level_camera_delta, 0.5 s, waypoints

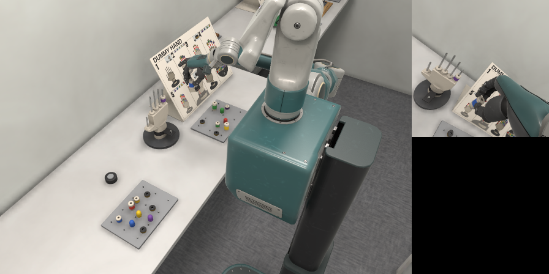R -45 807 1077, -14 98 12, -83 -18 53, 13, tips 16 43 122, 23 71 127, 3 70 127, -16 134 108, -36 121 89. Base. Camera 1809, 0 71 70, 100 0 0

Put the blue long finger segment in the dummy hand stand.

R413450472503498501487t500504498i500498500m500498499r500500500l500500500 B500500500
